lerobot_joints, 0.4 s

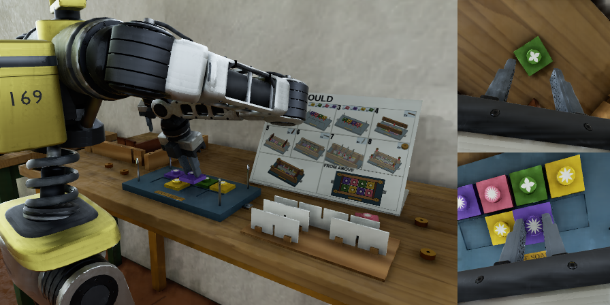R joints 74 11 -100 120 48 -91 101, 330 30 918, 38 8 -92, 19 -98 0, 23. L joints 91 59 -114 63 -97 53 -130, 552 531 918, 30 24 -92, 63 -78 0, 48. Torso joints 461. Base. Camera -217 -667 1233, 67 68 -29, 71 -70 0
{"right_j1.pos": 74.5, "right_j2.pos": 11.2, "right_j3.pos": -99.8, "right_j4.pos": 120.1, "right_j5.pos": 47.7, "right_j6.pos": -90.8, "right_j7.pos": 100.5, "right_grip.pos": 21, "left_j1.pos": 90.9, "left_j2.pos": 59.3, "left_j3.pos": -114.5, "left_j4.pos": 63.3, "left_j5.pos": -97.0, "left_j6.pos": 52.8, "left_j7.pos": -130.2, "left_grip.pos": 44, "t1.pos": 461.2, "forward.pos": 0.0, "left.pos": 0.0, "turn_left.pos": 0.0}

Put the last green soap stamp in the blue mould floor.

{"right_j1.pos": 72.6, "right_j2.pos": 11.2, "right_j3.pos": -101.7, "right_j4.pos": 118.7, "right_j5.pos": 45.1, "right_j6.pos": -89.3, "right_j7.pos": 100.5, "right_grip.pos": 13, "left_j1.pos": 86.9, "left_j2.pos": 56.3, "left_j3.pos": -113.8, "left_j4.pos": 57.6, "left_j5.pos": -94.9, "left_j6.pos": 49.9, "left_j7.pos": -132.6, "left_grip.pos": 44, "t1.pos": 461.2, "forward.pos": 0.0, "left.pos": 0.0, "turn_left.pos": 0.0}
